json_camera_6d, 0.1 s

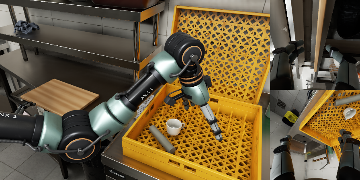R 195 81 618, 36 73 58, -30 -50 81, 126, tips 0 -75 146, 12 74 147, -12 74 147. L -530 106 1116, 49 -50 72, 4 83 55, 59, tips 0 39 145, 12 -38 146, -12 -37 147. Camera 1584, 0 -85 -53
{"right": {"position": [0.195, 0.081, 0.618], "rotation": [-0.881, 0.471, -0.041, -0.304, -0.499, 0.811], "gripper": 0.126, "thumb": [0.000, -0.075, 0.146], "index": [0.012, 0.074, 0.147], "middle": [-0.012, 0.074, 0.147]}, "left": {"position": [-0.530, 0.106, 1.116], "rotation": [0.872, 0.245, -0.425, 0.036, 0.832, 0.553], "gripper": 0.059, "thumb": [0.000, 0.039, 0.145], "index": [0.012, -0.038, 0.146], "middle": [-0.012, -0.037, 0.147]}}

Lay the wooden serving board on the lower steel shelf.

{"right": {"position": [0.195, 0.081, 0.618], "rotation": [-0.881, 0.471, -0.041, -0.304, -0.498, 0.812], "gripper": 0.126, "thumb": [0.000, -0.075, 0.146], "index": [0.012, 0.074, 0.147], "middle": [-0.012, 0.074, 0.147]}, "left": {"position": [-0.526, 0.113, 1.121], "rotation": [0.854, 0.275, -0.441, 0.000, 0.848, 0.530], "gripper": 0.060, "thumb": [0.000, 0.039, 0.145], "index": [0.012, -0.038, 0.146], "middle": [-0.012, -0.038, 0.147]}}
